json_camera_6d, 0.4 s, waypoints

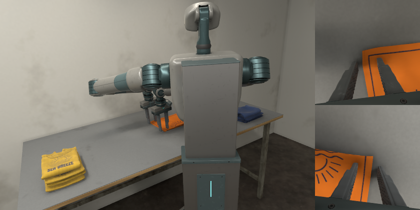R 42 153 1454, 12 92 36, -84 29 -45, 44. L -38 115 1576, 12 92 37, 84 -29 46, 43. Base. Camera 665, -8 -94 -34
{"right": {"position": [0.042, 0.153, 1.454], "rotation": [0.525, 0.251, -0.813, -0.843, 0.288, -0.454], "gripper": 0.044}, "left": {"position": [-0.038, 0.115, 1.576], "rotation": [-0.527, -0.250, 0.812, 0.840, -0.294, 0.455], "gripper": 0.043}, "base": [0.000, 0.000, 0.000]}

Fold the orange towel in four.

{"right": {"position": [0.044, 0.162, 1.456], "rotation": [0.524, 0.254, -0.813, -0.841, 0.308, -0.446], "gripper": 0.044}, "left": {"position": [-0.038, 0.123, 1.580], "rotation": [-0.528, -0.252, 0.811, 0.838, -0.311, 0.448], "gripper": 0.043}, "base": [0.000, 0.000, 0.000]}
